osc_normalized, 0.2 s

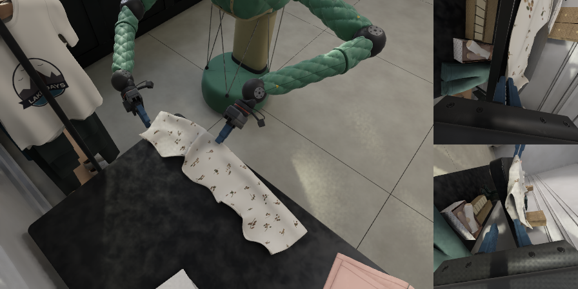R 981 320 817, 24 94 -23, 5 22 97, 34. L 872 593 850, 85 0 -53, 53 0 85, 4. Camera 1302 955 1680, -41 -36 -84, -68 74 2

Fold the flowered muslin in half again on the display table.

[-0.035, 0.061, -0.014, 0.000, 0.000, -0.001, 0.43, 0.002, -0.003, 0.000, 0.000, 0.000, -0.001, 0.96]
